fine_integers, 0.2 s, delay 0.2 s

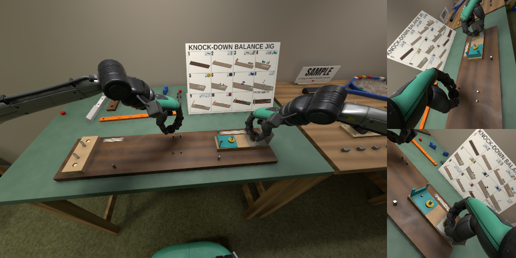R 449 -252 74, 0 0 -100, 96 29 0, 21, tips 15 29 124, 24 64 125, 7 66 125, -10 40 61, -21 40 55. L 472 34 107, 0 1 -100, -64 77 1, 23, tips 16 -27 125, 24 -64 125, 7 -66 126, -10 -41 61, -21 -40 56. Base. Head -5 38. Camera 146 -8 433, 69 -7 -72, -9 -100 1
44866,-25190,7407,18770,25170,33,2122,1497,2878,12372,2357,6359,12476,684,6642,12517,-999,4007,6127,-2068,3993,5496,47155,3362,10734,10746,-29499,-105,2324,1555,-2702,12451,2395,-6419,12546,672,-6634,12584,-991,-4136,6144,-2142,-3956,5572,0,0,0,-882,6622

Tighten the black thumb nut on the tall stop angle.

44914,-25222,7445,24605,19496,53,627,1697,4079,12072,2249,5965,12347,584,5842,12217,-992,4123,5683,-2077,4011,5206,47141,3383,10744,10746,-29499,-104,799,1558,-3125,12360,2375,-6296,12521,665,-6336,12485,-999,-4153,6075,-2119,-3954,5578,0,-3,-3,-876,6621
